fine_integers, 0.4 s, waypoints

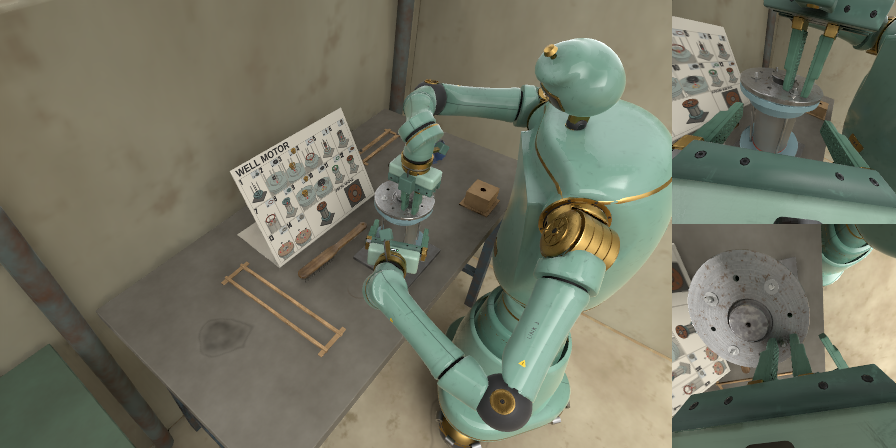R 394 72 235, 0 0 -100, -92 39 0, 17. L 407 119 199, -3 -99 -14, -100 3 0, 108. Base. Camera 374 871 952, 18 -69 -70, -97 -24 -1
39400,7233,23529,17266,-26219,34,1729,40705,11948,19929,12807,-13294,11194,10834,0,0,0

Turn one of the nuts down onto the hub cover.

39510,7186,23610,21490,-22877,26,1729,40759,11956,19927,12806,-13296,11196,10834,-7,-42,6
